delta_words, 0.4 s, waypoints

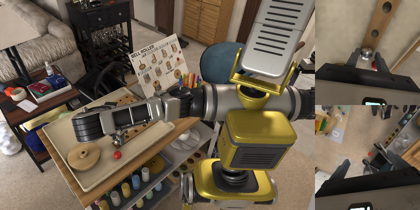R 664 564 761, 0 100 0, -100 0 3, 110. L -193 818 648, 0 100 0, 79 0 -61, 46. Base. Camera 858, 0 67 74, 100 0 0

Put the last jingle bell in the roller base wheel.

R away 1 L down 4 tipaway 0 B500500500
